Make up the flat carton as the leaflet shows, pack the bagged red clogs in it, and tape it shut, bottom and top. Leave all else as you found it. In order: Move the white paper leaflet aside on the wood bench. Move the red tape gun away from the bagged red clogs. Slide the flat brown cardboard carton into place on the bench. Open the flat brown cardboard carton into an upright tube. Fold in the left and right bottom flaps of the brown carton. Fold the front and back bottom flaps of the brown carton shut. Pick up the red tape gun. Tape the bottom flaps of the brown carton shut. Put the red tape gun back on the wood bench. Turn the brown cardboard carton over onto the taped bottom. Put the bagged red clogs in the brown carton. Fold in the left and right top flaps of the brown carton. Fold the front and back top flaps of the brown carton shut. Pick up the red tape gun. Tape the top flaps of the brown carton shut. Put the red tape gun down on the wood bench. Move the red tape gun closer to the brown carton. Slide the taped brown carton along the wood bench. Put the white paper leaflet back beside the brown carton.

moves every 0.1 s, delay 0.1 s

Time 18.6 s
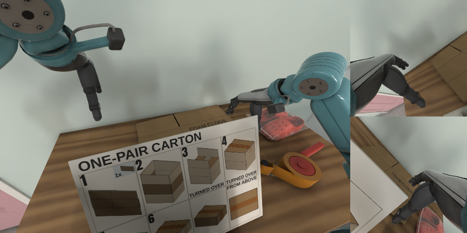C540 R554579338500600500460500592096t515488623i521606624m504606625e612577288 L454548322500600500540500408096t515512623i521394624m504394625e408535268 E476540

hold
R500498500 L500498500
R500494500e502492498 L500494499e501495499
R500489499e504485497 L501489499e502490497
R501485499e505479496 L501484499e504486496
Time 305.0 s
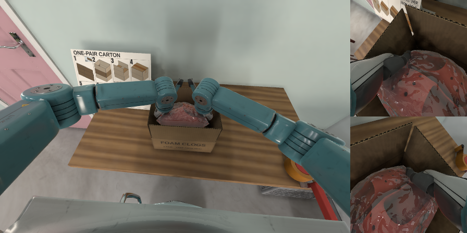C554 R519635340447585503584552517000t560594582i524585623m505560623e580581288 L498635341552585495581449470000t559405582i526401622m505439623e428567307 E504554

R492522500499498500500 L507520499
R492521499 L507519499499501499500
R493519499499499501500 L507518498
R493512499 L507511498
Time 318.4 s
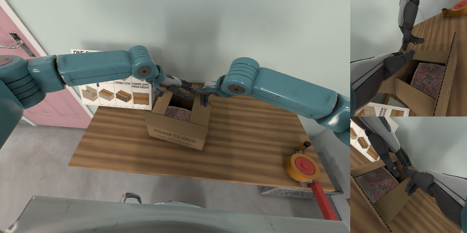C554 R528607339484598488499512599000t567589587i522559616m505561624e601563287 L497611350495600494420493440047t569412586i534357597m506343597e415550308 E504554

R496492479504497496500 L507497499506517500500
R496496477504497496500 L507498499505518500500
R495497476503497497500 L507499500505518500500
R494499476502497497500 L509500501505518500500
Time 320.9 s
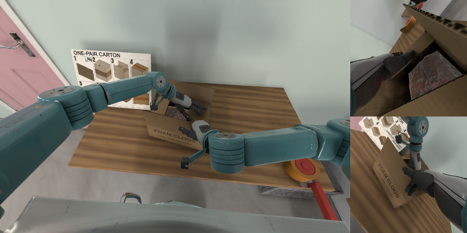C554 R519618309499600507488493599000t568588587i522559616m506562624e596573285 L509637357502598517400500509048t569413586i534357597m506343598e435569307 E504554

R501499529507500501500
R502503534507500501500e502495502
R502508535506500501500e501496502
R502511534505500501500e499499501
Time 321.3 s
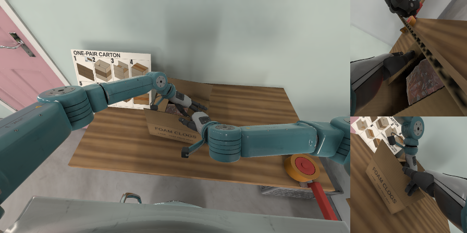C554 R520618320498599516489484598000t568588587i522559616m505561623e597571286 L509637357501598518400500509048t568413587i534357597m506343598e435569307 E504554

R502518529505500501500e498504498 Lt501500500
R502525523504500501500
R503530516 Lt504501499
R502527512
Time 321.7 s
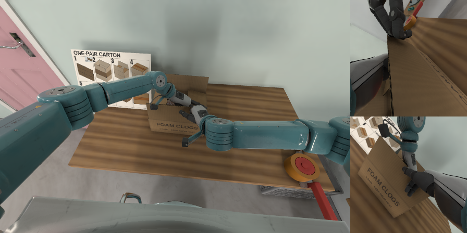C554 R520625333497597523489477597000t568588587i522559616m506558623e597573285 L508637359501598518400500507044t560409588i534357597m506343598e436568307 E504554

R502524507 Lt512506499
R502522503496501499500 Lt515507499
R503517503 Lt516508499
Lt518509498
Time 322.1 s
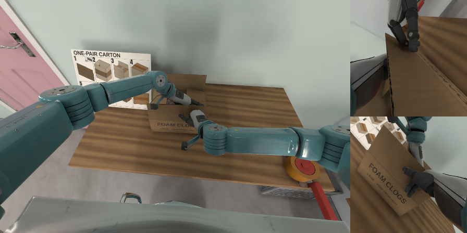C554 R520634334497597524489475596000t568588587i522559616m506555622e595577283 L508637359501598518400499506042t557407588i534357597m506343598e436568307 E504554

R503504504 Lt520511497
Lt522511497
Lt519508496
Lt521509494
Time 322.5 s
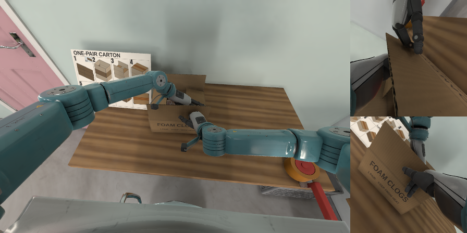C554 R520635334497597524488476596000t568588587i522559616m506555622e594578283 L508637359500598518400499506044t559408588i534357597m506343598e436568307 E504554

L502499492t522509493
L501482491500500500500t523510493
L499460490499495502500t524511494e476473508
L497447488498491502500t525512494e473463509
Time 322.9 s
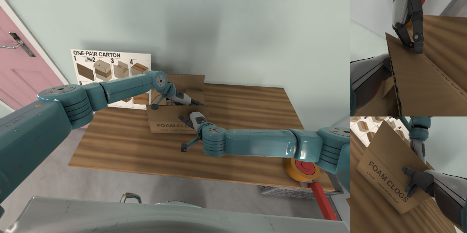C554 R520635334497597524488476596000t568588587i522559616m506555622e594578283 L507635359499598519400498503044t560408587i534357597m506343598e434567307 E504554

L496448486497489502500t525513494e477464507
R500499505497500500500 L493459487495487502500t522514495e483472504
L491470490494485502500t518513496e487477502
L489478493494485503500t512511498
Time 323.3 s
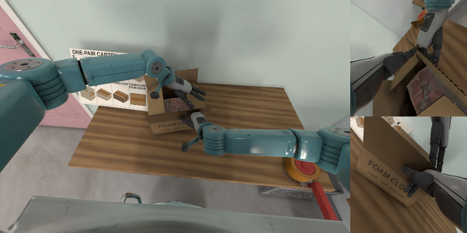C554 R521636334498597522489478597000t569587587i522559616m505557622e595578283 L505615356492599514402494484050t577415583i534357597m506343598e425552311 E504554

R500500499 L488481497495484503500t491495504
L489483498494483502500t483490505
L489485498494483502500t483489505
L490487500494484502500t489494502
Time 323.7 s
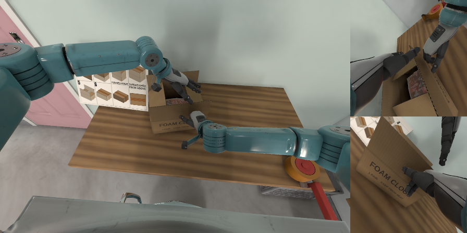C554 R521636335498598521489479597000t569588587i522559616m505561623e595577283 L500607354486599503409488461054t580419585i534357597m506343598e421545311 E504554

L491488503494483502500
L493489508494483502500t498499500
L495490514494483503500
L500493525494483504500
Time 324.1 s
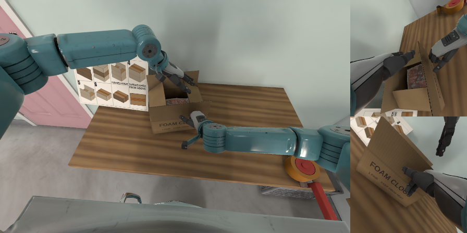C554 R521636335498598521489479597000t569588587i522559616m505561623e595577283 L496601354484598490421482441048t569413586i534357597m506343598e421542311 E504554

L504496535495483504500
L508504539496485504500
L510514537497487504500
L508529522498492503500
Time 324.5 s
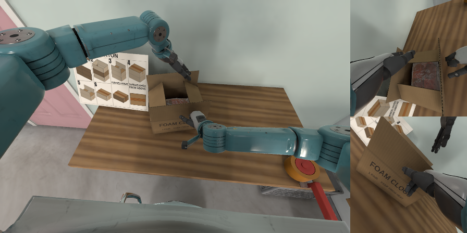C554 R521636335498598521489479597000t568588587i522559616m505561623e595577283 L497600367483596478439472426048t569412587i534357597m506343598e435541313 E504554

L505542504500497501500e518519497
L500536487
L497518474
L495508466503500498500
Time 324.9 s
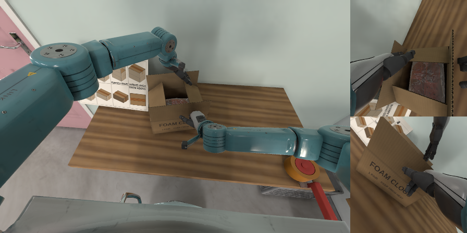C554 R521636335498598521489479597000t568588587i522559616m505561623e594577283 L499614370482595475446469422048t569412587i534357597m506343598e444548313 E504554

R500500500 L496508463505500496500
L496515463507500495500
L496521466508500494500e468507494
L496526471509500493500e474512493
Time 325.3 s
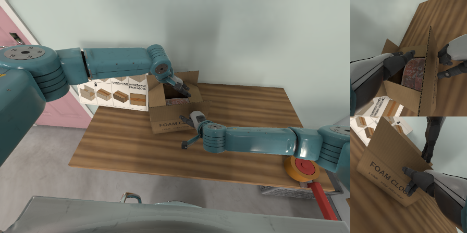C554 R521636335498598521489479597000t568588587i522559616m505561623e595577283 L497619356486597482445478420048t569412587i534357597m506343598e427548312 E504554

L496529477508500493500
L497529483507501494500
L498525488506501496500
L499519493
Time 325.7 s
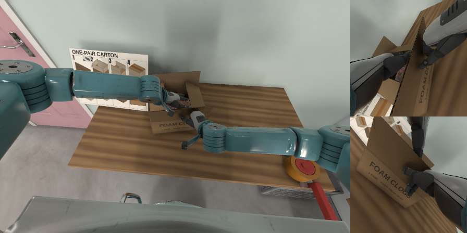C554 R521636334498598521489479597000t568588587i522559616m505560623e595577283 L496629347497600494443494418047t568411586i534357597m506343598e418555308 E504554

L500509497
Lt502502501
hold
Lt503503502
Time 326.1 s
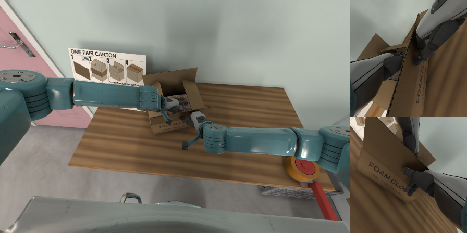C554 R521636334498598521489479597000t569587588i522559616m505560623e595577283 L496633345499600497443496418046t568411586i534357597m506343598e417558307 E504554

hold
R500493502e500494504 L500498498501500501500
R502474500499500500500e506484507 L499480497502496500500t501502501
R506453498498501500500e512476508 L498460496503492500500
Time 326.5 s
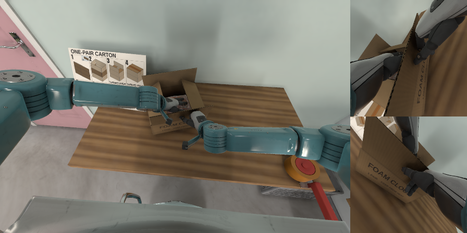C554 R521634334498598521488479597000t569586588i522559616m505561623e595577283 L495632345499600497444497417047t568412587i534357597m506343598e416558307 E504554

R510444497497501500500e515472506 L497450495503491500500
R518447496497502500500e518470502 L494451495502490500500t503503500i501497496
R529457496495504500500 L483455498502490500500t504504500
R540468496494505499500 L470460500502490501500t502501500
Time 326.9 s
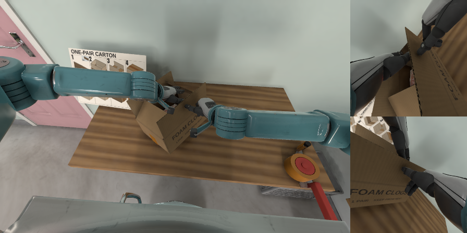C554 R527613332498598517490482598000t569587587i522559616m505562623e602566285 L493613343501600500457500410049t569413587i534355595m506343598e412550307 E504554

R548476495494506499500 L461467501500490501500t500499500
R552481494494506500500 L457472502500491500500t499498499e469480484
R552483494494506500500 L455475501500491500500t498498499
R551484494494506499500e530476468 L455476500499491501500
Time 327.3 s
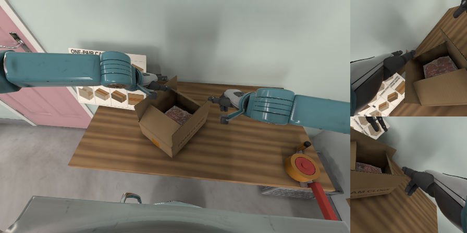C554 R548603330499600509498491600000t568588587i522559616m505562623e616556276 L476599344501600501470501405049t570413587i534354593m506343598e400542302 E504554

R551483494494506499500 L455475500499491501500
R546484495494505500500 L459477500500492500500
R528490497496503500500 L475486500500495500500
hold
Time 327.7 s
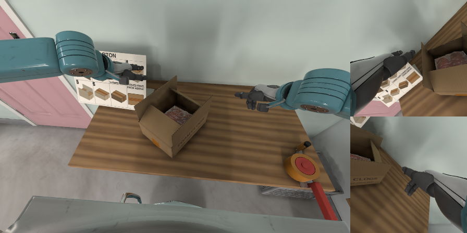C554 R568596327499600501506499600000t568588587i522559616m505562623e627547262 L458589344501600501482501402049t569412586i534354593m506343598e387537292 E504554

hold
hold
hold
hold
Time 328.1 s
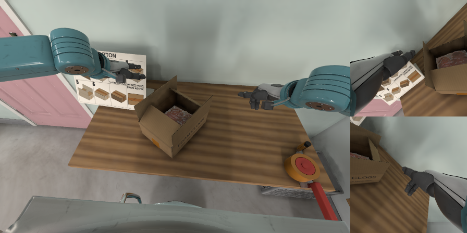C554 R568596327500600500506500600000t568588587i522559616m505562623e628546260 L458589344500600501483501402049t569412586i534354593m506343598e385536291 E504554

R500500500
hold
hold
hold
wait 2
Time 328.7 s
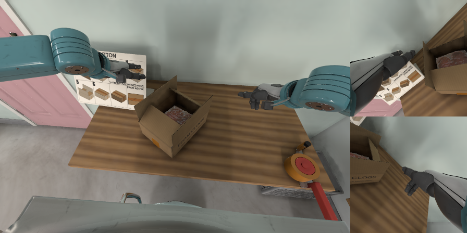C554 R568596327500600500506500600000t568588587i522559616m505562623e628546260 L458589344500600501483501402049t569412586i534354593m506343598e386536291 E504554

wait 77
Lt504510507i498505507m500502503
Lt504534522i493515517m500511512
Lt485566535i489530526m499532523
Lt448587531i489532524m499538523
Lt446570517i493523514m499537515
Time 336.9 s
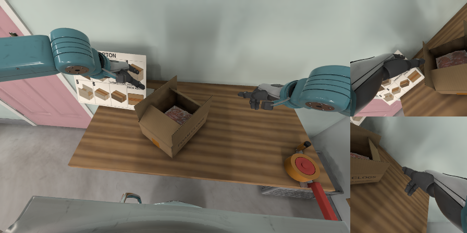C554 R568596327500600500506500600000t568588587i522559616m505562623e628546260 L458589344500600501483501402072t567455614i526374613m505363616e386536291 E504554

Lt459541502i497515507
Lt483517497m499512502
Lt493506498
Lt497503499m500502500
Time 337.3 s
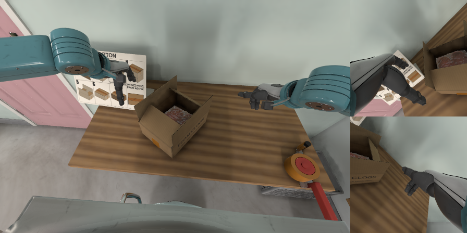C554 R568596327500600500506500600000t568588587i522559616m505562623e628546260 L458589344500600501483501402096t518510624i521395625m504392626e386536291 E504554

Ri500501501
Rt506489506i500506504m500504501
Rt502460525i500524510m499514503
Rt479427538i500538509m499530504
Rt445413530i499535504m499533502
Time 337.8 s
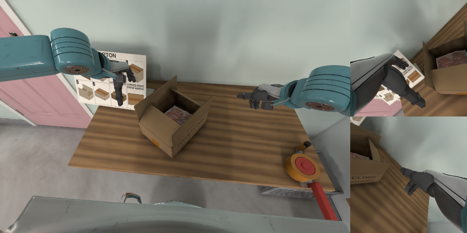C554 R568596327500600500506500600000t573577594i522567621m505566625e628546260 L458589344500600501483501402096t515512623i521396625m504394626e386536291 E504554

Rt446435515m499525500
Ri499509498m500515499
Rt487486497i499506498m500511498
Rt494494498
